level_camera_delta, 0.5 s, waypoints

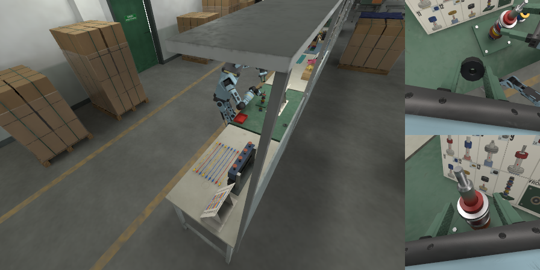R 766 1297 2096, 84 54 8, 9 0 -100, 71. L 795 1188 2288, 17 88 -45, -93 0 -36, 38. Base. Camera 2272, -5 69 72, 100 7 0

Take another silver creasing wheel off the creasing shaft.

R504500500500500500500 L499500501500500500494 B500500500
